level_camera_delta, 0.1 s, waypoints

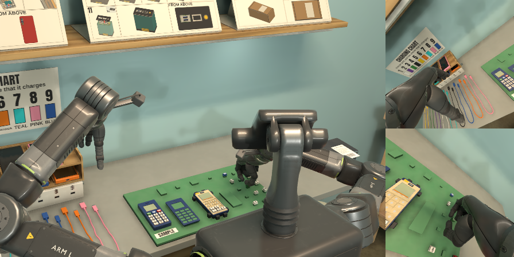R 227 813 1185, 4 100 -6, -44 7 89, 2, tips 18 34 106, 19 59 108, 6 43 74, -10 40 66, -22 39 59. L -214 561 916, 0 100 0, 49 0 -87, 96, tips 15 12 123, 21 -106 124, 4 -106 125, -13 -107 122, -28 -104 102. Base. Camera 864, 3 46 89, 100 -6 0

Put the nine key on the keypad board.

R537506539497500498500t500501500i500498500m500500499r500500499l500500500 L500500500500500500500 B500500500
